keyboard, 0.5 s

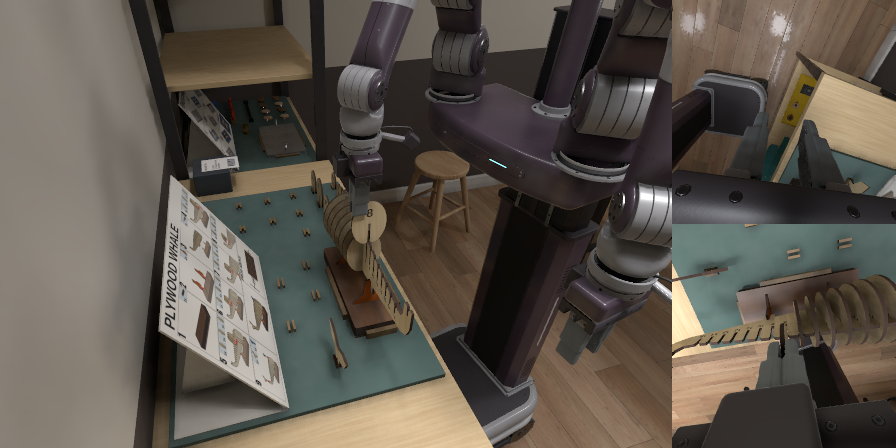R 39 442 652, 0 100 0, -27 0 96, 4. L 330 479 364, -1 100 0, -90 -1 -44, 32. Base. Camera 708, -1 59 80, 100 1 0

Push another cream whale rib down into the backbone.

R> f61 z15
